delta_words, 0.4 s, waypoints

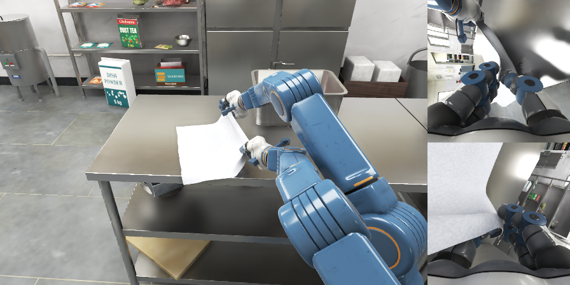R 46 543 1035, -47 57 67, -41 -81 41, 0, tips 0 -5 110, 17 7 113, -16 7 113. L 103 539 746, -36 42 83, 46 86 -24, 0, tips 0 13 117, 16 -8 120, -15 -9 120. Camera 635, -1 56 83, 100 2 0

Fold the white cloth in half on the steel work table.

R right 37 down 38 away 3 tipaway 2 tipright 4t500510491i497490493m501491493 L right 44 down 39 away 6 tipaway 2 ccw 1 tipright 4t500476479i500521486m500522485
